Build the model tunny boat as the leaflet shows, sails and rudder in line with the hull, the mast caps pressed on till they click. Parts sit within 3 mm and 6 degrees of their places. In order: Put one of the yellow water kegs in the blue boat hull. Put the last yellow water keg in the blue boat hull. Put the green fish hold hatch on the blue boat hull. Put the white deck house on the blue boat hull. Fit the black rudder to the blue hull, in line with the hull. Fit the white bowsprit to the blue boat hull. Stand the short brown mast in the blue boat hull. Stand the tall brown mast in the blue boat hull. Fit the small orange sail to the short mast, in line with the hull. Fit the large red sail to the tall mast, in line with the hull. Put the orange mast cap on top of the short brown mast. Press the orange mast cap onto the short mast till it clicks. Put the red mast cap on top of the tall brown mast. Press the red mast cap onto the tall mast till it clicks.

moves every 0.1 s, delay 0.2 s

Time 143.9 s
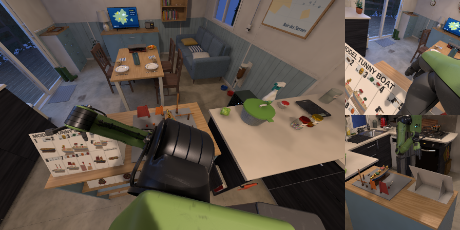C549 R397610325467594498448483584072t515488623i515606624m506544574r490540566e477622312 E421549

R516509511499507500500t500516501i500489502
R526514518499512499500t500514499i500488501
R531517522498516499500t500510494i500489497
R532518524498518500500t500510488i500490491
R530519523498518500500t501510484i501487482
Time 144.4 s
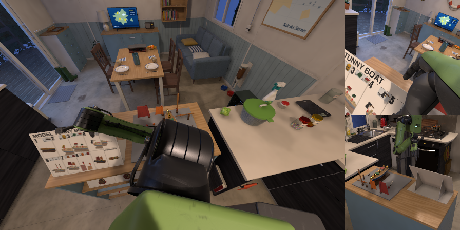C549 R405614330467594501459485590050t515504624i515593626m506544574r490540566e484622316 E421549

R528519521498518500500t501510488i501489486
R526519520497518500500t501512493i501490491
R524519520497518501500t500506499i499501500
R523521520497518501500t500503499i500496499m500500499r500500499
R520523521497519501500i501496500m500500501r499500500
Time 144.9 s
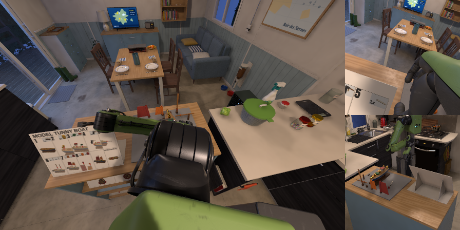C549 R419624342468594507490489599023t517521607i516574608m506544574r490540566e500618326 E421549

R518524522497519500500t500501499i501494499r499500500
R516526523497518500500i500496500m500500501r500500501
R516529522497518500500i500499500r501500500
R516531521497518499500t501503500i501496499m500500498r501500499
R517531520497518499500t501502500i500499500m500500499r500500499
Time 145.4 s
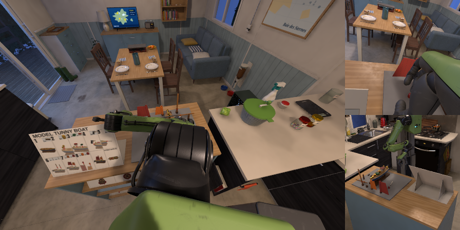C549 R429637353470594513523494597019t516523606i517570608m506544575r490540566e508615329 E421549

R517533518497518499500t500502500i500497499
R517536517497518498500i500501500m500500501r500500501
R517539516497518498500
R518540515497518498500t500499500
R522540512497518497500
